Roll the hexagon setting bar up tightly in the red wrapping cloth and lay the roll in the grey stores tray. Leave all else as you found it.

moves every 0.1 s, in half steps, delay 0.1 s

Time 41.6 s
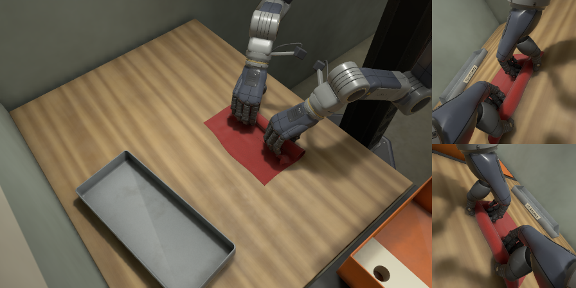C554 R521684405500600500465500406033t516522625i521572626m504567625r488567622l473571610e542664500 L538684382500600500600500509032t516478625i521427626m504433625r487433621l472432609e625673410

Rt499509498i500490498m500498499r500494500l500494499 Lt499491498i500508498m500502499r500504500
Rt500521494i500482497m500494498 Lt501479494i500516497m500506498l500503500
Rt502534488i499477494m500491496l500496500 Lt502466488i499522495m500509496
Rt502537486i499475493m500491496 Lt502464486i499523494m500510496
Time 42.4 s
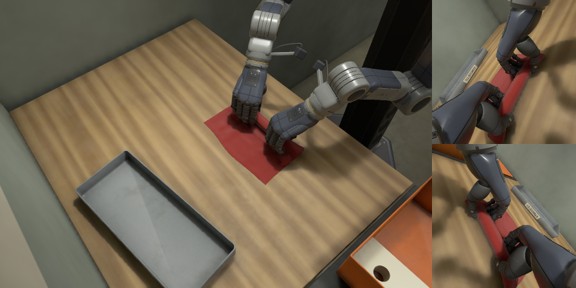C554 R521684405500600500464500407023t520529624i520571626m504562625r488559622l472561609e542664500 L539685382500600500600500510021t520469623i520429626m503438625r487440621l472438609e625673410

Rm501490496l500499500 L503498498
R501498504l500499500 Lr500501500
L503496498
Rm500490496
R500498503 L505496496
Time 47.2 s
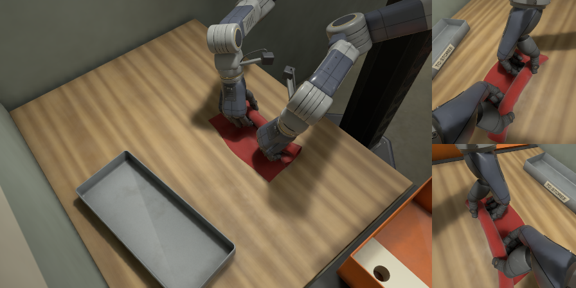C554 R518683404540587530473543413021t524529625i521570627m503560626r488554622l472556609e526649482 L537683380539587530591458503019t523468623i521429626m503438625r487443621l472441609e580638427

hold
R503498500500500500500
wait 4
Le504510489
Le515530478
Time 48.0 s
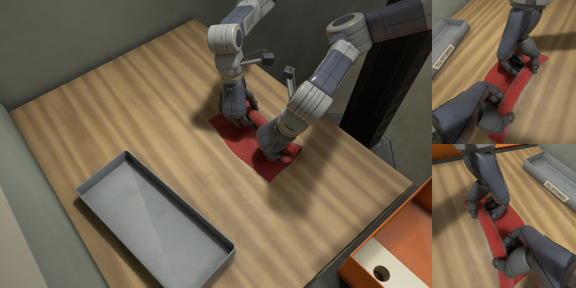C554 R519683404540586530473543414021t523528625i521569627m503560626r488554622l472556609e526649482 L537683380539587530591458503019t523468623i521429626m503438625r487443621l472441609e580638427

Le522540470
Le526542465
Le526538462
Le525534460
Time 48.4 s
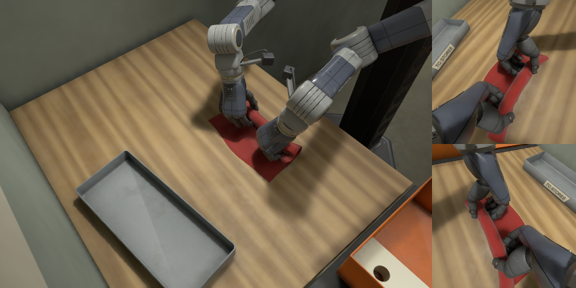C554 R519683404540586530473543414021t523528625i521569627m503560626r488554622l472556609e526649482 L536682380539587530591458503019t523468623i521429626m503438625r487443621l472441609e585646422

Le525530460
Ri500483496 Le525526457
Le525524457
Le524520456
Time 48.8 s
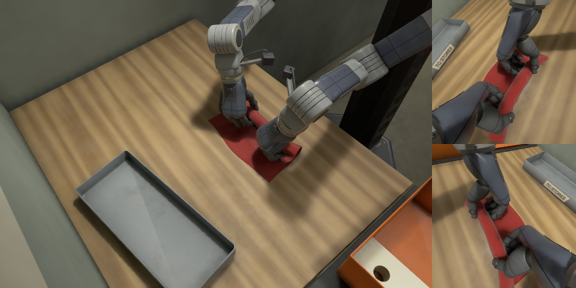C554 R519683404540586530473543414021t523528625i521569627m503560626r488554622l472556609e526649482 L537683380540587530591458503019t523468623i521429626m503438625r487443621l472441609e591654414

Le522516457
Rt494518495 Le522512457
Le521510456
Rt494517495 Le521508456
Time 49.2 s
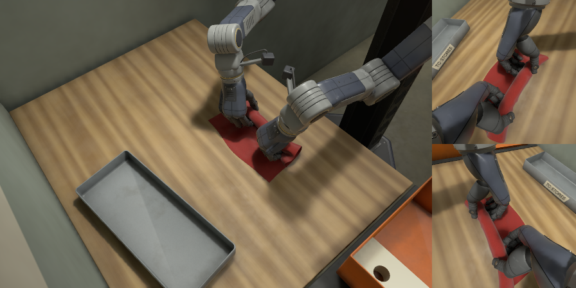C554 R519682404540586530473543414021t523528625i521569627m503560626r488554622l472556609e526649482 L537683380540587530591458503019t523468623i521429626m503438625r487443621l472441609e596658405

Le521506456
Rm501495498 Le521502456
Ri500484496 Le520500454
Le518498455
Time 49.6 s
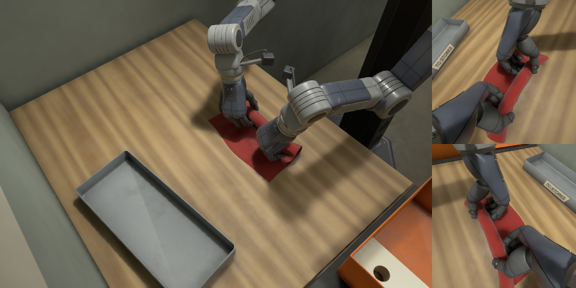C554 R519682403540586530473543414022t523528625i521569627m504560626r488554622l472556609e526649482 L537683380540587530591458503018t523468623i521430626m503438625r487443621l472441609e602660396

Le518494455
Le518490455
Le517488454
Le517486454
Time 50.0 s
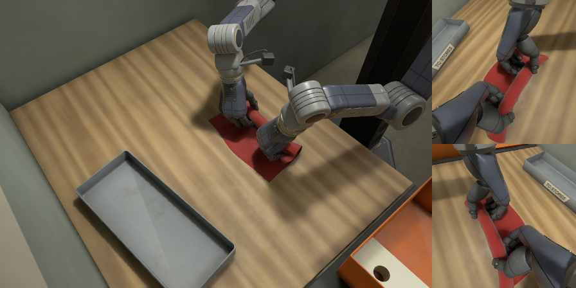C554 R519682403540586530473543414022t523528625i521569627m504560626r488554622l472556609e526649482 L537683380540587530591458503018t523468623i521430626m503439625r487443621l472441609e606659387

L500498500i500522494e516484452
Le516480452
Le516478452
R501498502498498501500t495516495r500501500 L503498500t498474490i499521494m501509497e515476458
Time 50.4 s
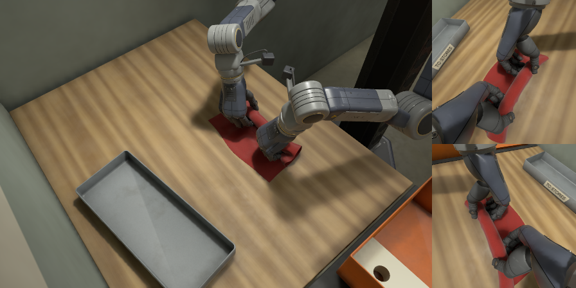C554 R519682404540586530473543414022t523528625i521569627m504560626r488554622l472556609e526649482 L536683380540587530591458503018t523468623i521430626m503439625r487443621l472441609e611656377

R501498504497498505500t493505499i500495499m500505500r499511502l498510502 L504498499498500504500t496485495i499513497m501501499r500493501l499493502e516488475
R499500508492498509500t492484502i500515501m500523502r499530503l497525502 L506498498493500511500t493507500i500497499m501487500r500483501l499483502
R499498508487498516500t492469500i500528499m500536500r500542500l500537497 L506498498490500516500t492522501i500486499m501480500r500478501l499476501
R501500507485500520500t494467498i500530497m500532499r500538498l500528496 L507496499485502520500t492526501i500485499m501481500r500475500l502481499
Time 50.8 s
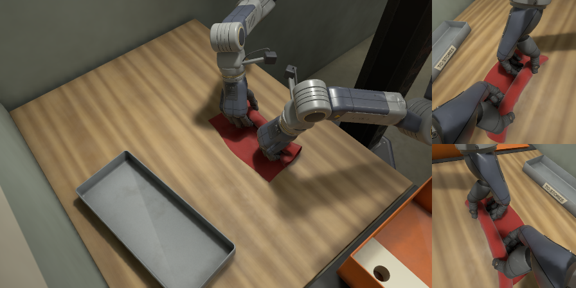C554 R518682404537589528472539412029t520525625i521572627m504565626r487563623l470567612e526650484 L537683380536589528592461504020t522468623i521428626m504436625r487438622l471434611e615654371

R502506503482500522500t498479498i500525496m500526498r500532496l503518494 L504500502482502522500i500488499m500480499r500479499l501487498
R504510502481500525500t500492499i500512497m500523497r500524495l502509496 L501502502481500525500t499508500i500496500m500485499r501483498
R504506502483500524500i500501500m500519497r500518496 L502500503481500525500t500501500m500488499r501488498l500497499
R505498503485500520500i500495501m499515497r500508498 L505494503485500522500t500499500m500493500r500495499
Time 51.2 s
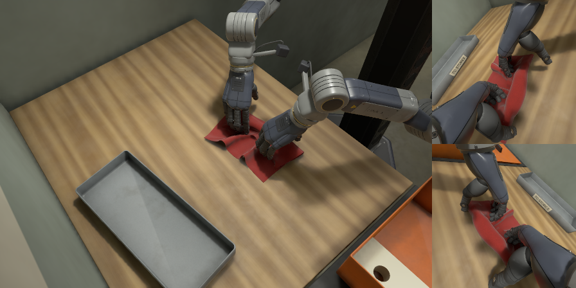C554 R518682404519597515467521408092t515493624i521604624m505597625r488602621l472596607e531656491 L537682380520597515597478508064t515493624i521414625m504413624r488413621l472413609e622660375

R505474503491500512500m499507498r500495502 L504472502491500512500m500501501r499504501
R508454501497502505500m500493502r499490503 L506450495495502504500m500506501r499507501
R526460495490514510500m500489503 L518442471498504504500m500507501r500506501
R548476490479528519500m500489503r500495501e535528508 L533446441497508505500e516482465
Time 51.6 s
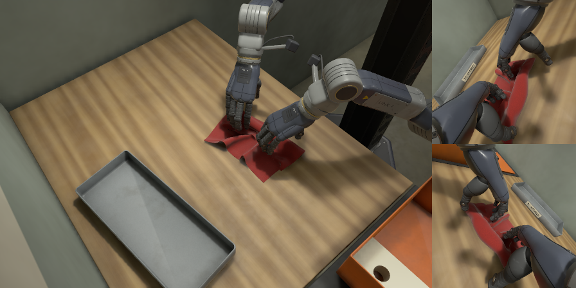C554 R519677404509599507465510407096t515494625i521600625m504610623r488605621l472600605e533658494 L537677379510599507599489508065t515492624i521414625m504410625r487411621l472413609e625662376

R566496486473538524500 L545454421495510507500e533482461
R573512486469542529500e586550516 L552466411495512509500m500501500e541488471
R574518485469542529500e592546514 L550474412495512509500e537492479
R569516484470538526500e585536504 L545478419495510507500e531490481
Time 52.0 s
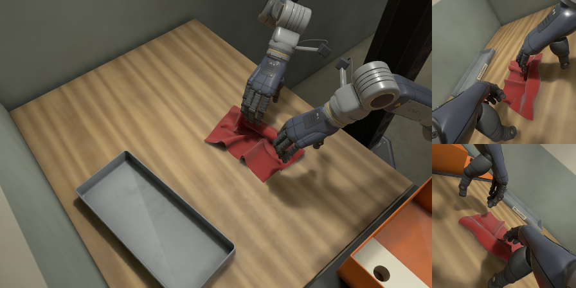C554 R530676401491599488441485420090t515494625i521599625m504599625r488600622l472600605e547667497 L546667363505600503600495501063t515492624i521414625m504414625r488414621l472413609e632659369

R553514486476530521500 L533482436497508505500
R535510493485520517500 L523488459498506504500
R516504498493510508500 L511494481
hold
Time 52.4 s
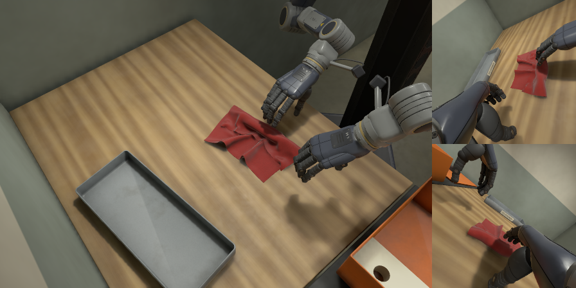C554 R542678397471592475430461440090t515494625i521599625m504599626r488600622l472600605e561673497 L554663348500600501600500495062t515492624i521414625m504414625r488414621l472413609e637657366

L500498503
R500500503
L501498504498500501500
hold
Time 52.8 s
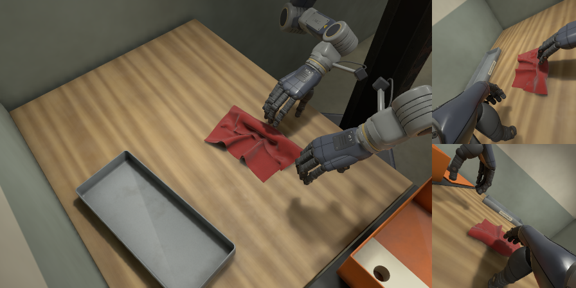C554 R542679397470592475429461442090t515494625i521599625m504599626r488600622l472600605e561673497 L554663347500600501600500495062t515492624i521414625m504414625r488414621l472413609e637657366

hold
R500498503
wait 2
R501500504 L501498502
Rt515510502i501508498m500504500r500501500
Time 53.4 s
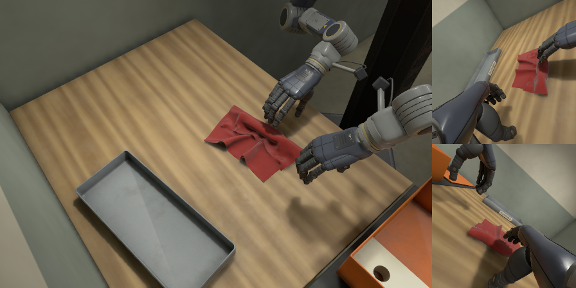C554 R542679397470592475429461441090t515494625i521599625m504599626r488600622l472600605e561673497 L554663347499600500600501495062t515492624i521414625m504414625r488414621l472413609e637657366

Rt545535496i502520492m500518498r499509498l499502499
Rt558563479i504531483m500534492r498522493l495509495
Rt540582459i505534476m501543482r496533485l491516489
Rt500578454i504523482m501534480r496533480l490519483
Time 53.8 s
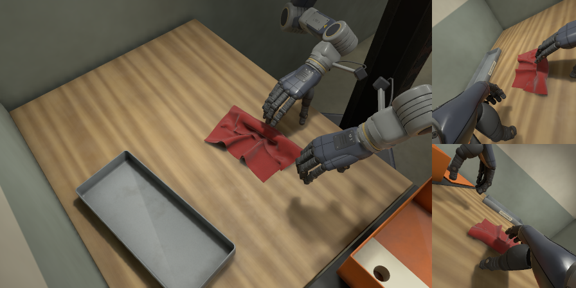C554 R542679397470592475429461442079t559524622i523618618m504617624r487610620l471602603e562673497 L554663347499600500600501495062t515492624i521414625m504414625r488414621l472413609e637657366

Ri502511490r497518488l493513488
Rt481523486i501504495m500508492r498509492
Rt489508495i500503496r499505495l498503496
Rt512492502i500502497m500502498l499503496
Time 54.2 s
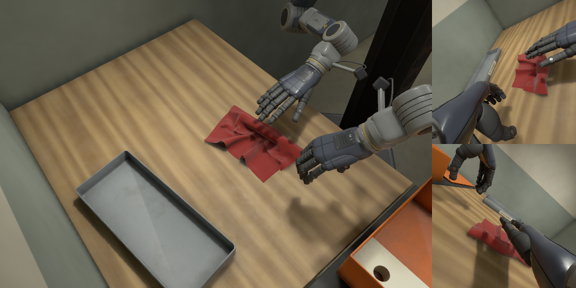C554 R542679397470592475429461442031t561600577i527641600m505651604r483640602l461620589e562673497 L554663347499600500600501495062t515492624i521414625m504414625r488414621l472413609e637657366

Rt522486501r500503497l499503496
Rt523485500l499503496
Rt520488493l499503496
Rt517490491l499503496
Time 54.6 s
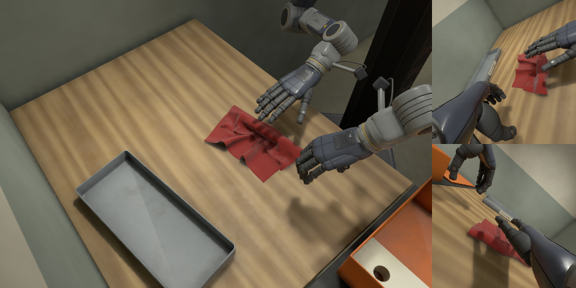C554 R542679397470592475429461442043t577590577i527643597m505653602r482645597l461621587e562673497 L554663347499600500600501495062t515492624i521414625m504414625r488414621l472413609e637657366

Rt514491492
Rt512490494l499503496
Rt512487494l499503496
Rt512485494
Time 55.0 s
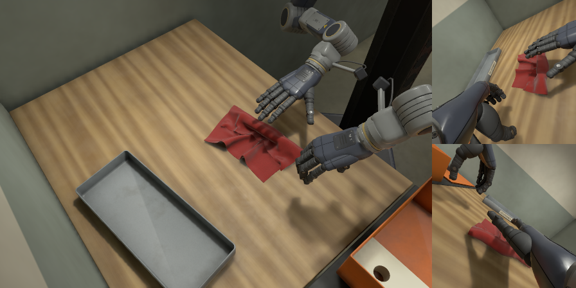C554 R542679397470592475429461441055t595579568i527643597m505653602r482645597l460623585e562673497 L554663347499600500600501495062t515492624i521414625m504414625r488414621l472413609e637657366

Rt512484494l500501498
Rt512482493
Rt511482492
Rt509483492l500502497
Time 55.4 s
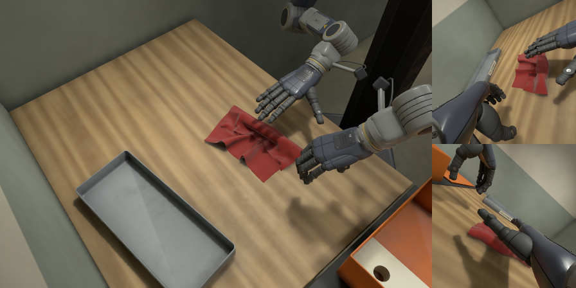C554 R542679397470592475429461441073t610560561i527643597m505653602r482645597l460624584e562673497 L554663347499600500600501495062t515492624i521414625m504414625r488414621l472413609e637657366

Rt507483492
Rt506481491 Le515484483
Rt505482492 Le531470465
Rt504482491 Le536464462
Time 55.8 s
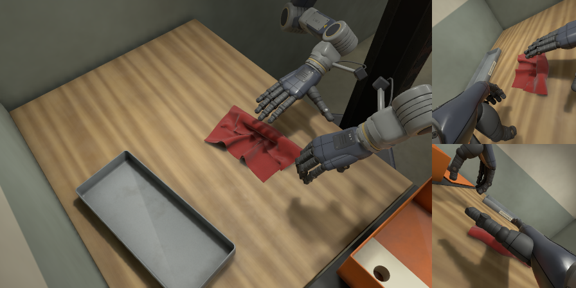C554 R542679397470592475429461441094t620539551i527643597m505653602r482645597l460624585e562673497 L554663347500600500600500495062t515492624i521414625m504414625r488414621l472413609e639656364

Rt502486493 Le534462463
Le534456463
Le532452462
Le530448464
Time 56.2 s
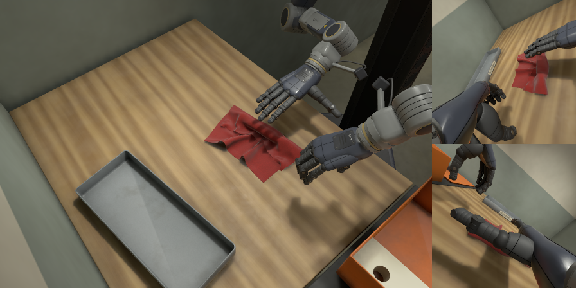C554 R542679397470592475429461441096t623520542i527643597m505653602r482645597l460624584e562673497 L554663347500600500600500495062t515492624i521414625m504414625r488414621l472413609e647648356

L501498502500500500500e525450470
Le512470483
hold
hold
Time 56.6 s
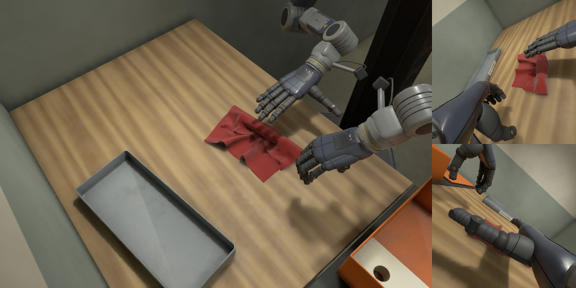C554 R542679397470592475429461441096t623519541i527643597m505653602r482645597l460624584e562673497 L554663347500600500600500495062t515492624i521414625m504414625r488414621l472413609e652638350

hold
hold
R478498507505496496500 L484504515503494498500
R453498514513490490500 L467512529505488493500
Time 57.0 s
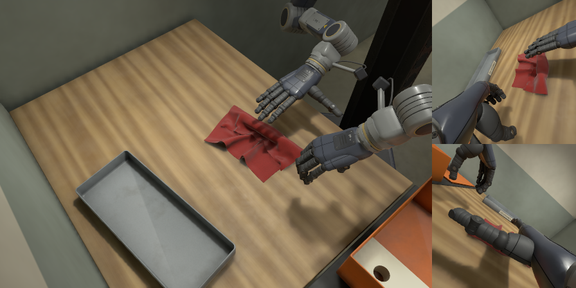C554 R542679397471592475429462441096t623519541i527643597m505653602r482645597l460624584e562673497 L554663347500600500600500496062t515492624i521414625m504414625r488414621l472413609e652638350

R428496521518484484500 L448518541507482489500
R411496526521480478500 L434522549509478488500
R404496530524478476500e413462502 L426524555510474487500e415486498
R408498529524478476500 L429524556510474487500
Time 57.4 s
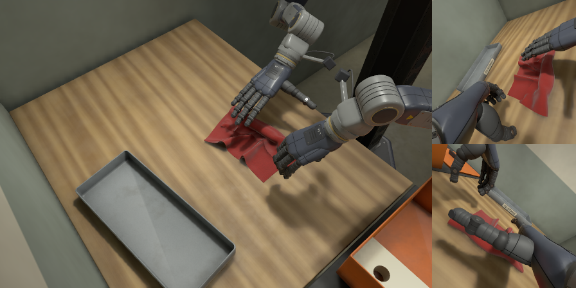C554 R525679402486598487434481428096t623519541i527643597m505653602r482645597l460624584e553670498 L541668357508599508599491510062t515492624i521414625m504414625r488414621l472413609e640638349

R427508524521482481500 L445528546507480489500
R452522517513488487500 L464536531505486493500
R477538510507494492500 L482544516503492498500
R494546502 L498546507
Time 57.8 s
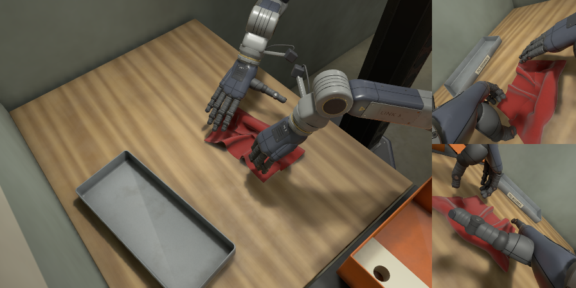C554 R511682407500600500442500419096t623519541i527643597m505653602r482645597l460624584e539663499 L530675366514598515596483523062t515492624i521414625m504414625r488414621l472413609e625636351

R503540500 L501536502
R503528500 L502524499
R501514502 L501512502500500500500
hold
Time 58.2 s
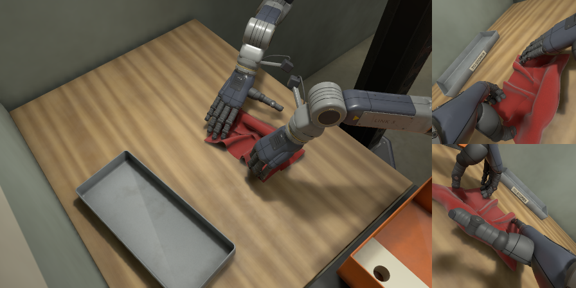C554 R511690407500600500442501419096t623519541i527643597m505653602r482645597l460624584e543665500 L530683366514598515596483523062t515492624i521414625m504414625r488414621l472413609e625640353

L501498502
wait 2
R501500502 L501500502
R501502502 L502504503
Rl500501499
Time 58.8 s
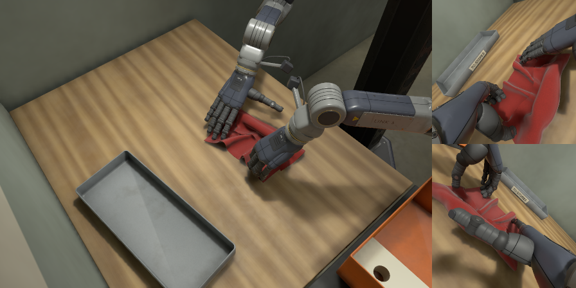C554 R510691407500600500442500419096t623519541i527643597m505653602r482645597l460625583e543665501 L530683366514598515596483523062t515492624i521414625m504415625r488414621l472413609e625641354

L504506502
R500502503 L507506499
R498502507 L513504497
R496500511l500499501 L516504495
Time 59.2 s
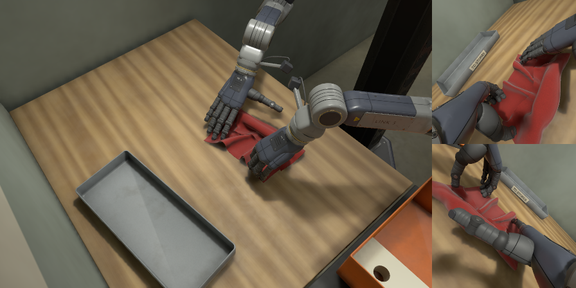C554 R510691408500600500442500419096t623519541i527643597m505654601r482645597l460625582e544665501 L530683366513598515596484523062t515492624i521414625m505415625r488414621l472413609e626641354

R494500512 L518504494m499500501
R493502511l500499501 L519504492
R493504511l500498502 L519504492
R496504511 L518506494
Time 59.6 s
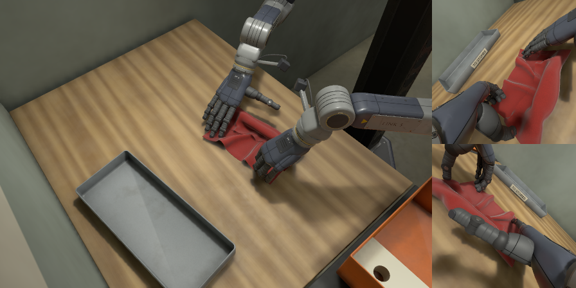C554 R509691410500600500442500418096t623519541i527643597m505654601r482645597l460624584e545666502 L534683364513598515596484523062t515492624i521414625m504415625r488414621l472413609e629642353

R496504508l500499501 L515506496m499499501
R497502505
hold
L504506499
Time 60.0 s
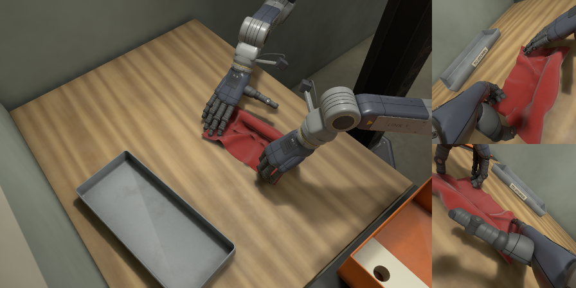C554 R508692411500600500442499418096t623519541i527643597m506655600r482645597l460623585e546666503 L535683363513598515596484523062t515492624i521414625m504415625r488414621l472413609e631643353

hold
R501502502 Lt500496500i500504500m500504501r500504500l500505500
R499504506 Lt500495500i500505500m500505500r500505500
R497504510
R496502514 Lt501488499i500506500m500503500r500505500l500504500
R497502515 Lt502476496i500512499m500506500r500505500l500504500
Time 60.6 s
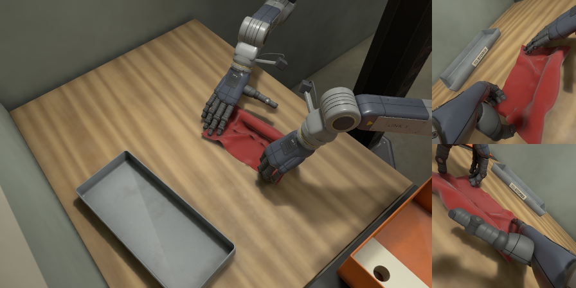C554 R507692412499600499442499418096t623519541i527643597m506656599r482645597l460623585e547667504 L536683363513598515596484523054t515488624i521419625m504419625r488418621l472417609e631643353

R497502515 Lt502474495i500514498m500507499r500505500l500505500
Lt501487498i500509499m500507500r500507500l500506500
Lt499499501m500506500r500509500l500508500
R498502504 Lt499506503m500505501r500509500l500508500
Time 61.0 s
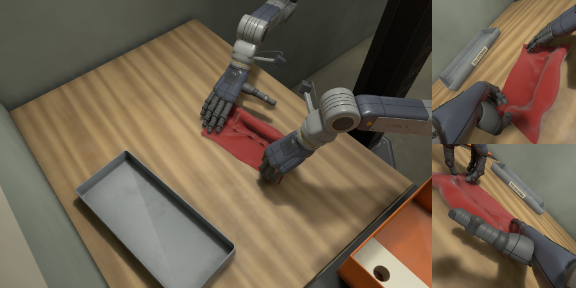C554 R507692414500600499443499418096t623519541i527643597m507656598r482645597l460623585e548667505 L536684363514598515596483523020t517464621i521432624m504425624r488425621l472423609e631643353

L503500500t499507502l500506500
Lm500504500r500504500l500505500
R501500502500500500500 L501500502500500500500i500500501r500503500
hold
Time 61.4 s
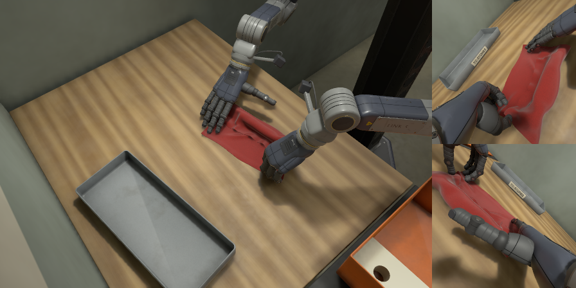C554 R507692414499600499443499418096t623519541i527643597m508656598r482645597l460623585e548667505 L536684363514598515596483523025t516471623i521433624m505429625r488434621l472432609e631643353

hold
Li500501500r500501500l500501500
Lt500499500m500501500
Lt500500501
R501500502
R501486502502494499500 L501486502497500502500t500501500r500501500l500501500
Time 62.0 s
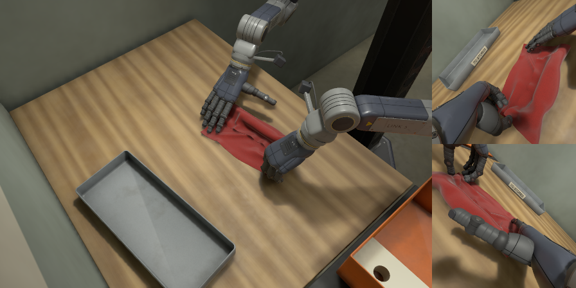C554 R507692414499600499443499418096t623519541i527643597m506656599r482645597l460623585e548668505 L536684363514598515596483523024t515471624i521433625m505432625r488436621l472434609e631643354

R501466502502486499500 L501468502494500505500m499501501r500502500l500502500
R505444491500476500500 L512450509491500507500t500503500i500499500m499500500r500499500l500499500
R515430478500468500500 L525440519487500513500t500511500i500490500m500491500r500490500l500487500
R527430466502466499500 L538450529487498513500t500514501i500487500m500487500r500482500l500483500
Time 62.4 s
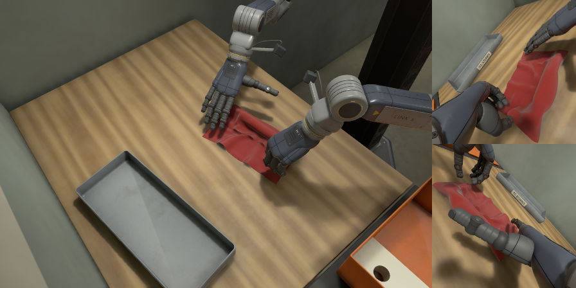C554 R507683413499600500455499411096t623519541i527643597m505653602r482645597l460623585e543665505 L537676364509599510596489524026t515473624i521433625m504432625r488437621l472435609e632642353

R535438457502466499500 L550470537489498511500l500485500e541510503
R529454459502472499500 L544482534491500507500l501493500
R521468471499480498500 L533488525494500505500
R512484486499490498500 L520494515497500502500
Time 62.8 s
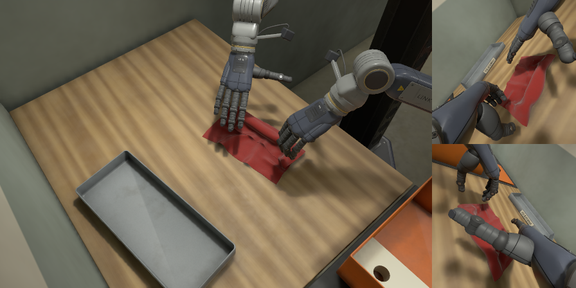C554 R514671404500600501477501403096t623519541i527643597m505653602r482645597l460623585e530656498 L546669371501600501597499525051t515486625i521420625m504420625r488420621l472417609e641644353

R505494496
hold
hold
hold
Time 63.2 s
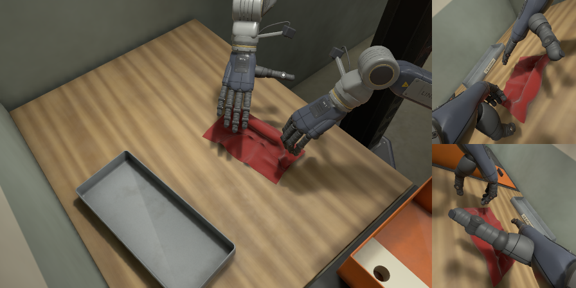C554 R514670403501600501480501402096t623519541i527643597m505653602r482645597l460623585e529654496 L547669372500600500597500525051t515486625i521420625m504420625r488419621l473417609e643645354

Rt499496508i499498503m500499501
Rt486483535i498488512m500491508r500497504l500500501
Rt463473558i496479519m499480516r502488512l502497504
Rt435473564i496472521m499470518r504476519l506493509
Rt411485548i496474516m499467513r504469519l509486514
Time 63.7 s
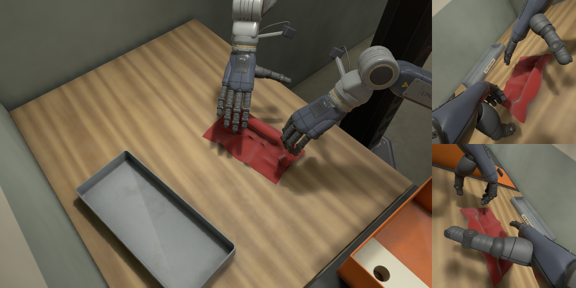C554 R514670403501600500480501402096t610503574i525633608m504644610r483641602l461622586e529655496 L547669372500600500597500525051t515486625i521420625m504420625r488419621l473417609e643645354

Rt432495525i498482509m500473508r503480511l509485513
Rt460501508m500484504r501486505
Rr501493502
Rt492503501i500496502m500496501r500493501l502497502 Lt500501500i500499500r500499500l500499500
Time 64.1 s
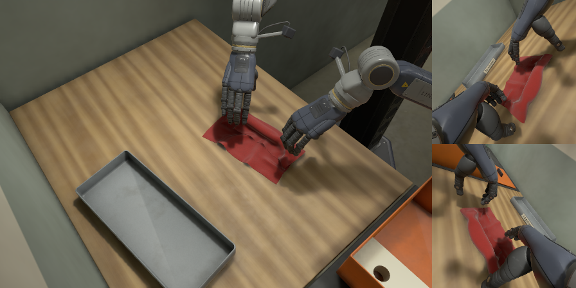C554 R514670403501600500480501402096t523487623i521606624m504609625r487612620l470606601e529655496 L547669372500600500597500525051t515486625i521420625m504420625r488419621l473417609e643645354

R503502500497500502500t494510501i500485501m500489500r500488501l501492504 L496500508498500501500m500499500
R504506499495500504500t496517501i500484501m500488500r500487500l501491505 L488504514497500502500
R507512499495498507500m500489500r500488500l501492504 L482506522495500504500
R507514499492498509500t500512500i500491500m500488500r500488500l501494503 L474508528495500504500
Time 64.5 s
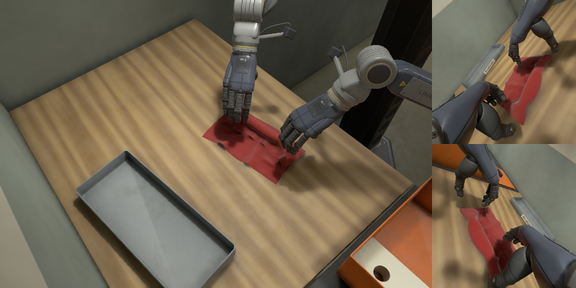C554 R515671402499600499479499402083t515497624i521592626m504598625r487598622l472598605e530656497 L546669373499600499597501525053t515487625i521419625m504419625r488419621l473416609e641645354

R507516499492500506500t500505500i500495500m500488500r500487500l500491503 L471510531494500505500
R504516499t500506500i500495500m500489500r500495500l500490502e509508508 L472512529495500507500
R504516499498500501500t500505500i500496500m500495500r500495500e505504506 L479516525497500505500
R503518500t500505500i500497500m500500499l500496500 L486520518495500504500
